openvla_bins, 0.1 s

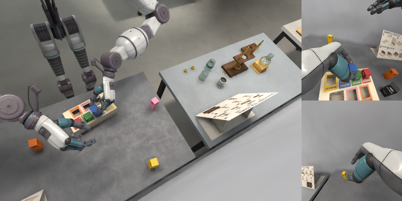R -227 124 687, 64 13 75, 46 73 -51, 24, tips 22 27 153, 22 88 155, 8 55 93. L -285 34 961, -67 67 32, -61 -74 28, 17, tips 21 -32 153, 23 -84 155, 9 -56 79. Base. Camera 1049, 15 -46 -88

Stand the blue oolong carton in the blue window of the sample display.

128 128 128 128 128 128 50 128 128 128 128 128 128 128 128 128 129 130 136 121 120 131 3 128 128 128 128 128 128 128 128 128 128 128 128
